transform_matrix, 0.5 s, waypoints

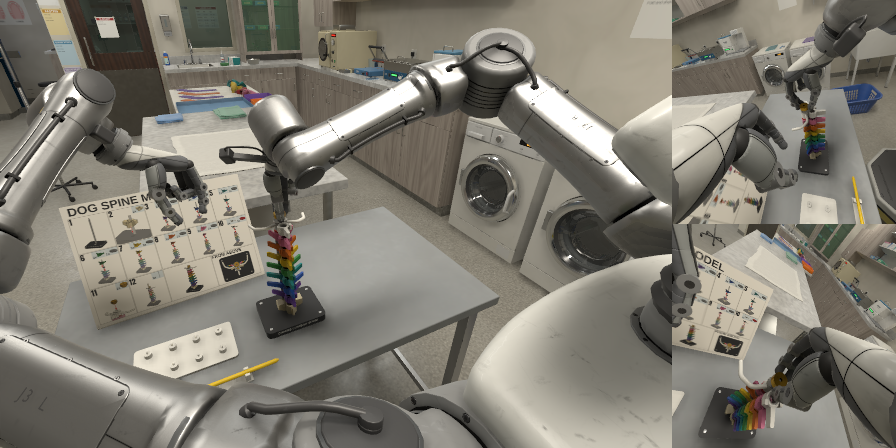R 637 122 1050, -1 1 -100, 95 -32 -1, 16, tips 16 34 134, 26 68 135, 6 65 134, -12 47 60. L 647 295 1086, -29 -17 -94, -50 87 0, 21, tips 14 -24 134, 17 -76 136, 7 -47 80, -11 -43 71. Base. Camera 21 287 1394, 77 -37 -51, -43 -90 0
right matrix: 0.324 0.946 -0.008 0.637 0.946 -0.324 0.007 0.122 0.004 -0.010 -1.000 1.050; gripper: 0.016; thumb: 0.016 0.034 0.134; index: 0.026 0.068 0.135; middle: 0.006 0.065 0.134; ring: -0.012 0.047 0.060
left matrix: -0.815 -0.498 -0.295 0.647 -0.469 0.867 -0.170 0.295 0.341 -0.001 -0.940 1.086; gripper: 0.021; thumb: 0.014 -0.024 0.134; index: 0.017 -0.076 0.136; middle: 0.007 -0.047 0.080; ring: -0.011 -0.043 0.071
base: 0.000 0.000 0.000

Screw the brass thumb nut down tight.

right matrix: 0.269 0.963 -0.006 0.639 0.963 -0.269 -0.001 0.124 -0.002 -0.006 -1.000 1.051; gripper: 0.020; thumb: 0.015 0.033 0.134; index: 0.026 0.071 0.136; middle: 0.006 0.067 0.134; ring: -0.011 0.046 0.060
left matrix: -0.815 -0.499 -0.295 0.648 -0.469 0.867 -0.171 0.295 0.341 -0.001 -0.940 1.086; ring: -0.011 -0.043 0.070
